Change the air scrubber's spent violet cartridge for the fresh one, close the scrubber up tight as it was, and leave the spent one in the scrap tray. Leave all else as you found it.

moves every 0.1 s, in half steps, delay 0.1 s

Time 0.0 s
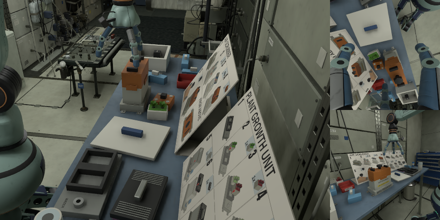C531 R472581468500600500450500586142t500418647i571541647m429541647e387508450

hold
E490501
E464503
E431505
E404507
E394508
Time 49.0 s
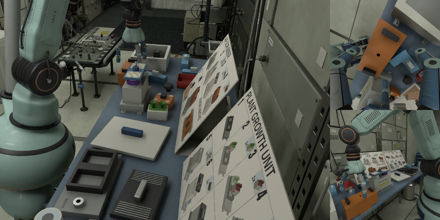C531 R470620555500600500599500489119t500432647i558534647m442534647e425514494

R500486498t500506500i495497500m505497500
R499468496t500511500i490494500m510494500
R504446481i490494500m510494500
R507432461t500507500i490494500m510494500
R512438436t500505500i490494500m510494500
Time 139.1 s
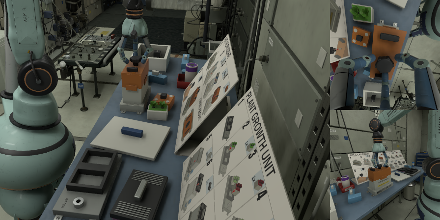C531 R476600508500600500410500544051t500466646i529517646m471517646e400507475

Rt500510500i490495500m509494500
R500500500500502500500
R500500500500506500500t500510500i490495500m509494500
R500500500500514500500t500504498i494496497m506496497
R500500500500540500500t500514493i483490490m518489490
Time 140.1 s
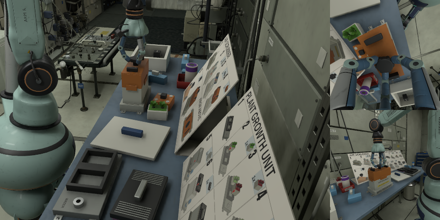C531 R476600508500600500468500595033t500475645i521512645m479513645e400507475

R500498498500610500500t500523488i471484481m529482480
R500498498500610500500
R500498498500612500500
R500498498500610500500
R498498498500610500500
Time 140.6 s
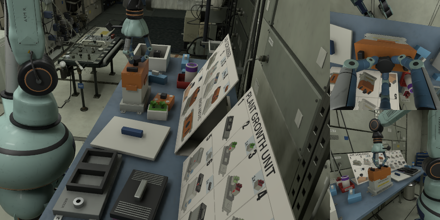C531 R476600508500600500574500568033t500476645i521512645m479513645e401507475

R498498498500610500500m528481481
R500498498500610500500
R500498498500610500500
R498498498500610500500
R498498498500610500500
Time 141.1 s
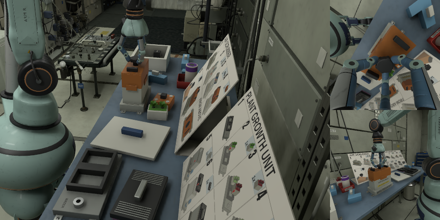C531 R476600508500600500595500470033t500476645i521512645m479513645e401507475

R498498498500610500500m527480481
R498498498500608500500
R498498498500596500500
R498498498500582500500
R498498498500564500500i470485481
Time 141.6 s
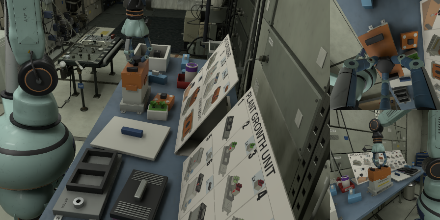C531 R476600508500600500539500408032t500476645i521511645m479513645e401507475

R498498498500546500500
R498498500500538500500
R498498500500536500500
R498498498500536500500
R498498498500536500500
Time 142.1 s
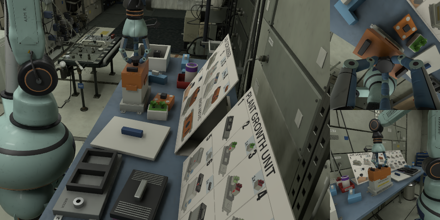C531 R476600508500600500498500400032t500476645i521512645m479513645e401507475

R498498500500536500500
R498498500500536500500
R498498500500536500500i469486481m527479481
R498498500500536500500
R498498500500536500500
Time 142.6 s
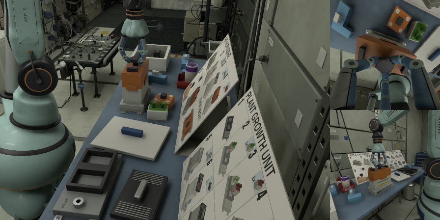C531 R476600508500600499461500408032t500475645i521511645m480513645e401507475

R498498500500536500500
R498498500500528500500
R500498500500518500500i468488480m525478481
R500498500500514500500
R500498500502514500500
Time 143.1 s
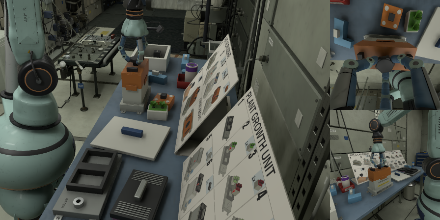C531 R476600508500600499442499419032t500475645i522510645m481513645e401507475

R500498500502514500500
R500500500500500500500
hold
Ri467489480m524477481
hold
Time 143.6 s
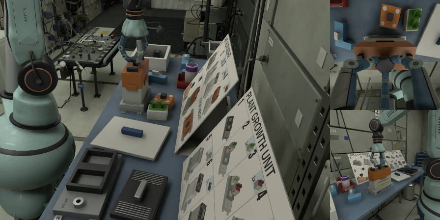C531 R476600508500600500441500420034t500474645i522511646m479513646e401507475

hold
Rt500522489i469487481m525479481
Rt500511496i484494493m512489493
Rt500499500i500500501m500500501
Rt500498500i502501500m498501500
Rt500496500i503502500m496502500
Rt500490500i509507500m490505500
Rt500488501i510508500m489505500
Rt500493501i507506501m492503501
hold
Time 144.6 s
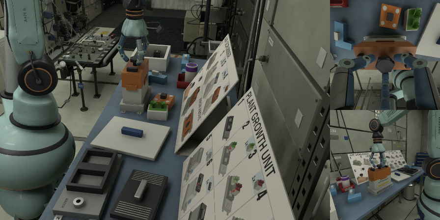C531 R476600508500600500440500420057t500463646i532518646m470518646e401507475

hold
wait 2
R500498500
R500490500
R500480500
R498460500
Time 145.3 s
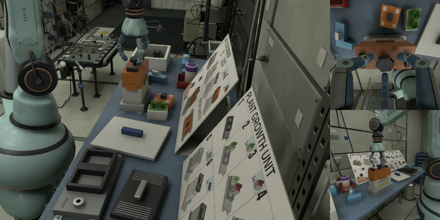C531 R476598508500600500440500420060t500462646i533519647m467519647e400507475

R500436500
R500426498
R500428498
R500442500
R500462500
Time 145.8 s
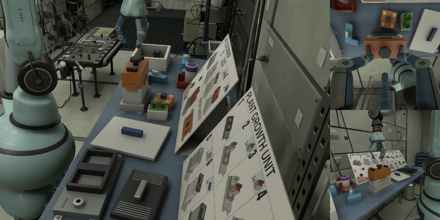C531 R476580508500600500440500420060t500462646i533519647m467519647e396507473

R500480500
hold
hold
hold
hold
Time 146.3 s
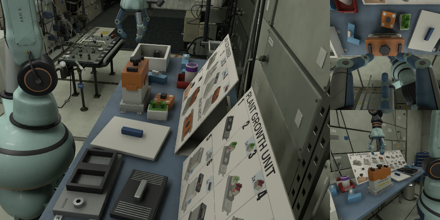C531 R476578508500600500440500420060t500462646i533519647m467519647e396507473

hold
hold
hold
hold
hold
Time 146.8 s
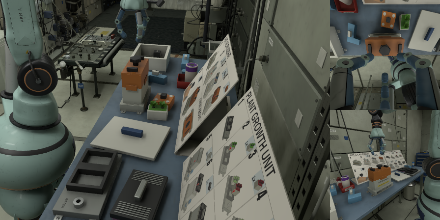C531 R476578508500600500440500420060t500462646i533519647m467519647e396507473

done
